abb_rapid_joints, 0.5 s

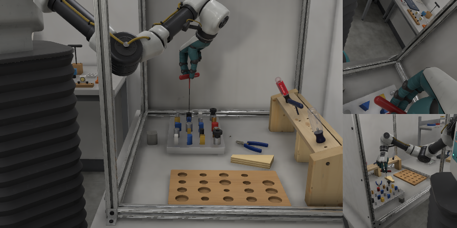R joints 26 43 94 82 -109 -66, 431 -365 1018, -2 -2 -100, 9 100 -2, 8, tips 15 35 125, 23 57 126, 6 58 125, -10 43 56, -22 42 51. Torso joints 439. Base. Camera -455 -1327 1315, 61 73 -32, 77 -64 -1
MoveAbsJ [25.7,43.0,93.5,82.1,-109.0,-65.8], vmax, fine, tool0;
g_MoveTo 7.6;
Set_thumb [15.0,34.9,124.8];
Set_index [23.4,57.2,126.0];
Set_middle [6.0,57.7,125.1];
Set_ring [-10.1,43.4,55.7];
Set_little [-21.7,41.7,50.6];
Set_torso [438.8];
Set_base [0.0,0.0,0.0];

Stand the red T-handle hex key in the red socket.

MoveAbsJ [39.0,35.4,75.3,66.2,-107.2,-64.2], vmax, fine, tool0;
g_MoveTo 0.0;
Set_thumb [16.7,47.8,120.8];
Set_index [22.2,50.3,123.8];
Set_middle [6.3,52.5,123.3];
Set_ring [-10.2,43.7,55.5];
Set_little [-21.3,41.7,50.6];
Set_base [-0.1,0.0,0.0];
